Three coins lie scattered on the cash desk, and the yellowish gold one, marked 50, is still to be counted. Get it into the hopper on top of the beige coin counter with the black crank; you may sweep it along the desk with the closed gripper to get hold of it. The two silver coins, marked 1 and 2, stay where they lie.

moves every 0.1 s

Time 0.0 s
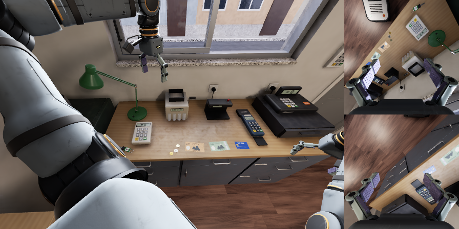C546 R640619301500600500426500568106e588589244 L482560365500600500426500568106e421508310

R500499498 L500499498
L500500498
L499503500
L499510503501501500500
L499519508502502500500
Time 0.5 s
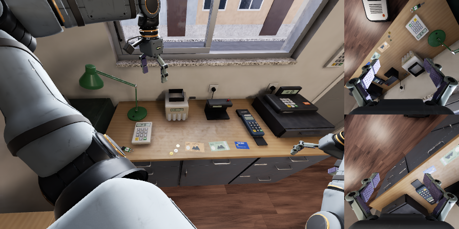C546 R640619301500600500426500568106e588588244 L482561366500600500427500568106e421508311

L500530512503503499500
L501540516503504499500
L502549518504504498500
L504559519505505498500
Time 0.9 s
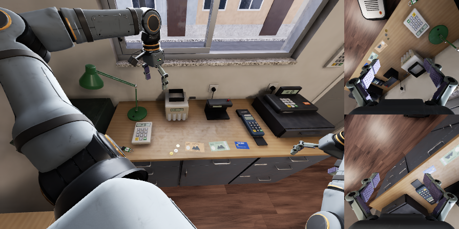C546 R640619301500600500426500568106e588588244 L482574372501600503429499571106e419516316

L506567518506506497500
L510575516507507495500
L514581513508508494500
L519586509509508492500
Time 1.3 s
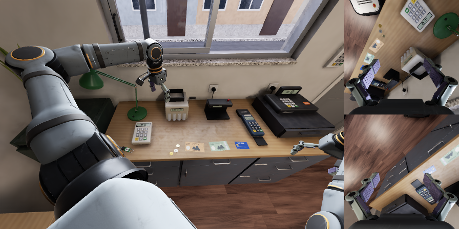C546 R640619301500600500426500568106e588589244 L485597377506599509435498576106e416533323

L522588504511509491500e494577509
L526589498512509489500e494586501
L528588492514511489500
L528585488517513490500
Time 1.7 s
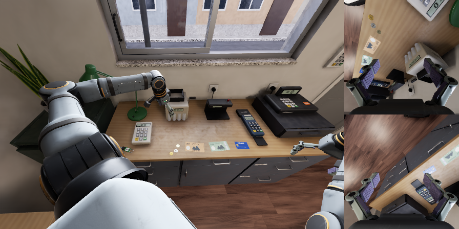C546 R640620301500600500426500568106e588589243 L493624378518597519442495581106e414557324

L526580484520515492500
L522572481523516494500
L517564479525518497500
L512554477526518500500
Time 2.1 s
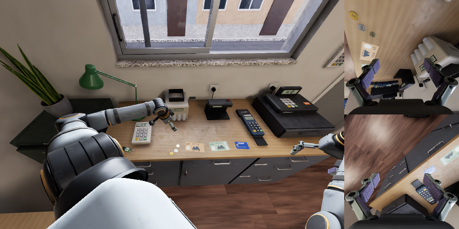C546 R641619301500600500426500568106e588589243 L500647374528589536456479587106e414583315

L508545476527518503500
L504535475527516505500
L501527474526515507500
L498520474525513508500
